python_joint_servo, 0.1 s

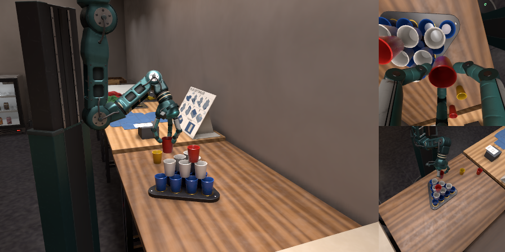R joints -45 -12 136 -38 -104 -127, 285 117 987, 0 1 -100, -92 39 1, 44, tips 0 -29 153, 27 16 152, -26 15 152. Torso joints 805. Base. Camera 621 -944 1352, -22 94 -27, 97 23 1
arm.servo_j([-0.794, -0.202, 2.378, -0.657, -1.817, -2.225])
arm.gripper.move(0.044)
arm.move_thumb(0.000, -0.029, 0.153)
arm.move_index(0.027, 0.016, 0.152)
arm.move_middle(-0.026, 0.015, 0.152)
torso.move(0.805)
base.move(0.000, 0.000, 0.000)

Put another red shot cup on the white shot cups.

arm.servo_j([-0.591, -0.130, 2.359, -0.597, -1.783, -2.377])
arm.gripper.move(0.029)
arm.move_thumb(0.000, -0.025, 0.151)
arm.move_index(0.022, 0.013, 0.150)
arm.move_middle(-0.021, 0.012, 0.150)
